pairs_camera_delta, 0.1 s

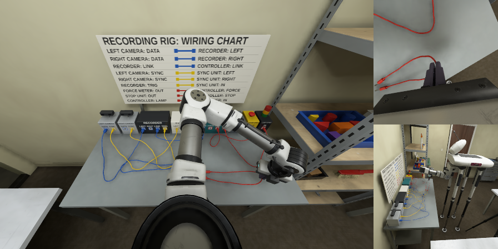R 352 241 578, 7 57 82, 92 28 -27, 2. Base. Head 0 46. Camera 672, 0 -70 -72

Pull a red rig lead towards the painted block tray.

position x=+36 y=+37 z=+16 rotation rx=+0.0 ry=+0.3 rz=-0.2 grip=-2 | base forward=+0 left=+0 turn_left=+0.0 | head pan=+0.1 tilt=+0.0
